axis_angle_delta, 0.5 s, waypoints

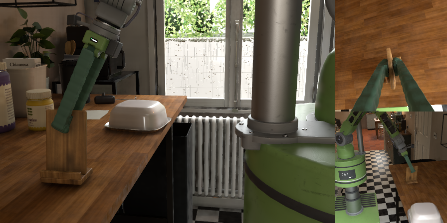R 317 572 1082, -16 42 -89, 98 -1 -18, 9. Camera -439 187 1298, 96 18 -23, 18 -98 -2

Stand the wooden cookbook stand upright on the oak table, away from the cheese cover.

position: 0.0 0.0 -0.5; gripper: 0.0
